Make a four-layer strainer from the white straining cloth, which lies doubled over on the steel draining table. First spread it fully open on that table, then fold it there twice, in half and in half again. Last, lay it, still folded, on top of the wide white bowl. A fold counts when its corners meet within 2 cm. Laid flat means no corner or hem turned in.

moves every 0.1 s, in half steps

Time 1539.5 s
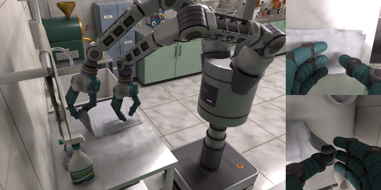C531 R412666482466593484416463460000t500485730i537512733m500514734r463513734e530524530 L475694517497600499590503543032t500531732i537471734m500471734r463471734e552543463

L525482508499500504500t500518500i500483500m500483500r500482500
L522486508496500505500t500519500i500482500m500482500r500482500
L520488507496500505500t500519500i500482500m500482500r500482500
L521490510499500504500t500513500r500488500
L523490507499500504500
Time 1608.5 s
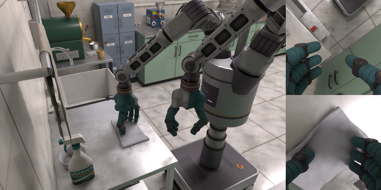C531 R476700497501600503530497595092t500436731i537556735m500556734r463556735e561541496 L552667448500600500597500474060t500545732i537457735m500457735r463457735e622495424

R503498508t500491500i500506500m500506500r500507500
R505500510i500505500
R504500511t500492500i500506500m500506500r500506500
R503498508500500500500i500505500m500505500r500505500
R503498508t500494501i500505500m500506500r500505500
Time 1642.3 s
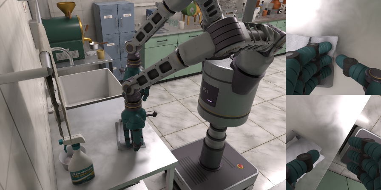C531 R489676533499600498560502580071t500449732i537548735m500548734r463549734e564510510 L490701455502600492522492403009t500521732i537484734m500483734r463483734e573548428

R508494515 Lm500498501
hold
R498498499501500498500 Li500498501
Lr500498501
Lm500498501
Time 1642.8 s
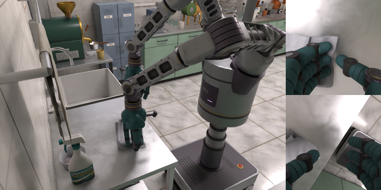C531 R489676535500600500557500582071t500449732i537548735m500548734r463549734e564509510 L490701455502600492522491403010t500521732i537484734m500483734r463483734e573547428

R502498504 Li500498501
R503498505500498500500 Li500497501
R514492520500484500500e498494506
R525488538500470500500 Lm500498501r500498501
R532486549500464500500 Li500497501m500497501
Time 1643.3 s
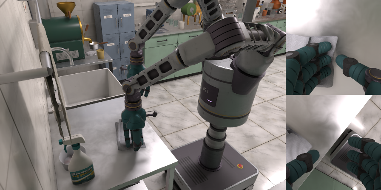C531 R493675540500600500544500590071t500449732i537548735m500548734r463548734e564507512 L490701455502600492522492403010t500521732i537483734m500482734r463482735e573547428

R532484549500464500500 Li500497501
R532484546500462500500 Lr500498501
R532486546500462497500 Li500497501
R533486547500464497500
R532486546501464498500 Lm500498501
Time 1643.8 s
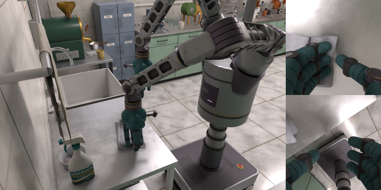C531 R501671552499600499510501599071t500449732i537548735m500548734r463548734e561494526 L490701455502600492522491403010t500521732i537482734m500482734r463482735e573547428

R532486546501464498500e491476535 Li500497501
R530486545501466498500
R519490530501480498500
hold
hold
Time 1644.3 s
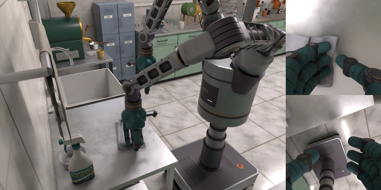C531 R506669559499600499490501600071t500449732i537548735m500548734r463548734e560487536 L490701455502600491522491403010t500521732i537482734m500482735r463482735e573548428

hold
hold
hold
R503498500
hold
Li500497502r500498500
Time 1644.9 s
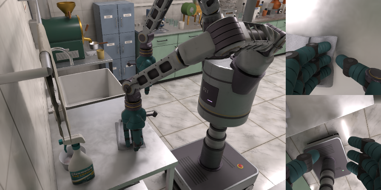C531 R506670559500600500491500600071t500449732i537548735m500548734r463548734e560488535 L490701455502600491522491403010t500521732i537482734m500482735r463482735e573547428

hold
hold
L486504501500510500500
L470502501500522500500
L462502498500528500500
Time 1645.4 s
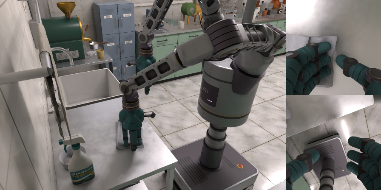C531 R506670559500600500491500600071t500449732i537548735m500548734r463548734e560488535 L486701455502600492512492401010t500521732i537482735m500482735r463481734e572549429

L462502498499528502500r500499501
L464502498499528502500i500498501
L466502500497528503500m500499501
L464502498497526503500
L465502501497526503500i500499500
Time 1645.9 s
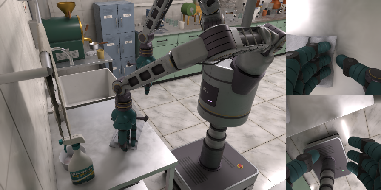C531 R506670559500600500491500600071t500449732i537548735m500548734r463548734e560488535 L477701454500600492487492401010t500521732i537481735m500482735r463482735e568554432

L465502501499528502500m500499500r500499501
L466502502500528503500
L469502502499528504500e489528506
L469502502497528503500e491530508
L470502504497528503500e487526512
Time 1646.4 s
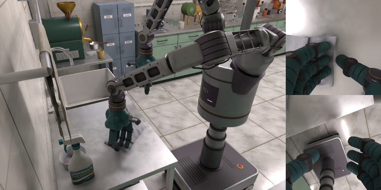C531 R506670559500600500491500600071t500449732i537548735m500548734r463548734e560488535 L468701454498600492462492408010t500521732i537481735m500482735r463482735e565560434

L472502505499526502500e485528514
L472502505499526502500i500499500e487524515
L473502506500528503500i500500501
L475502507500528503500i500501500
L478502507499528502500
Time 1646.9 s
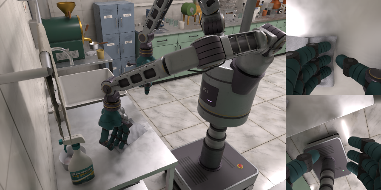C531 R506670559500600500491500600071t500449732i537548735m500548734r463548734e561488535 L460701456496600494440492420010t500521732i537482735m500482735r463483735e563564437

L479502509499528502500
L482502511499528502500
L484502512499526502500
L485502514500526503500
L487502512500528503500r500497500
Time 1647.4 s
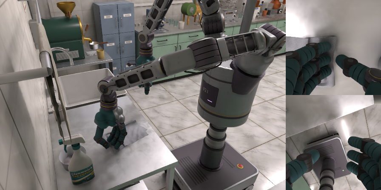C531 R506670559500600500491500600071t500449732i537548735m500548734r463548734e561488535 L455701458494600495422492438010t500521732i537482735m500482735r463483735e561567440

L490502512499528502500
L490502515499528502500
L491502516499526502500r500498501e493522508
L496502510500516503500
hold
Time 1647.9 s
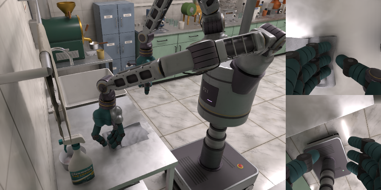C531 R506670559500600500491500600071t500449732i537548735m500548734r463548734e560488535 L453701461493600496411492454010t500521732i537482734m500482734r463481734e560569441

Li500499500
L502502501500500500500r500499501
hold
hold
L504488501m500499501r500499501
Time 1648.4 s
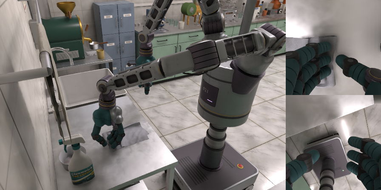C531 R506670559500600500491500600071t500449732i537548735m500548734r463548734e560488535 L453701461493600496411492455010t500521732i537482734m500482734r463482735e560569441

L504474501
L502466501
L502462501m500501499r500501499
L503462500
L508460497500496500500
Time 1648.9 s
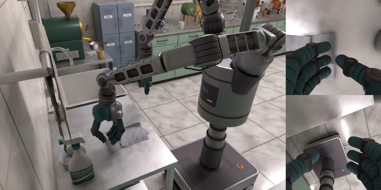C531 R506670559500600500491500600071t500449732i537548735m500548734r463548734e560488535 L453692461492600496412491454010t500521732i537482734m500482734r463482734e561564439

L523460491501490498500
L538458480503482497500
L557456470503472497500e536468462
L570454462504466495500
L578458459505462494500
